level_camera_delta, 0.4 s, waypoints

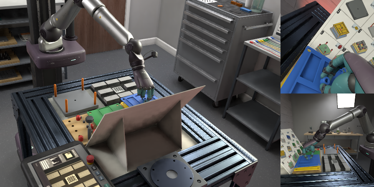R 90 722 1101, 0 100 0, 53 0 -85, 9, tips 15 33 124, 24 56 125, 6 59 125, -10 41 57, -21 41 52. Base. Camera 1643, 5 53 84, 100 -9 0

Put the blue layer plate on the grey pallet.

R499490501500500500491t502517494i498491497m500492497r500501499l500500499 B500500500
